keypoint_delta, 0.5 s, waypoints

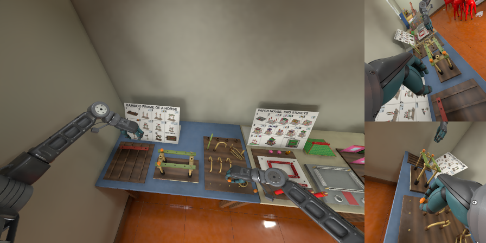R 260 709 187, -18 98 0, -87 -16 47, 5, tips 15 32 124, 16 61 125, 6 44 69, -10 42 61. L -267 574 368, -1 100 0, -100 -1 0, 36, tips 15 -21 125, 24 -72 125, 6 -72 125, -10 -40 66. Base. Camera 856, 0 76 65, 100 0 0

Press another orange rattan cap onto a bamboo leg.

R451479596399452434418453442t500504499i501496499m500500500r500500500 L500500500505500500496499500t500500500i500500500m500500500r500500499 B500500500
